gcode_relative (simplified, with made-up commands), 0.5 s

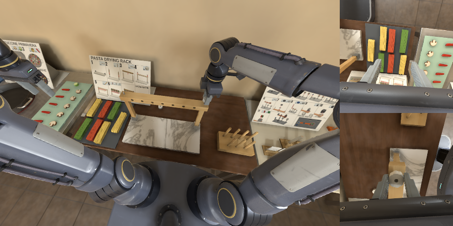R 431 -94 297, 0 0 -100, -99 -13 0, 31. L 299 558 372, -1 0 -100, 0 100 0, 62. Base. Camera 43 12 731, 55 9 -83, 16 -99 0

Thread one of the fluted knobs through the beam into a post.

T1 G91 G1 X-0.5 Y0.0 Z21.3 A0.0 B0.0 C0.0 S19.2
T2 G91 G1 X-0.6 Y0.0 Z0.2
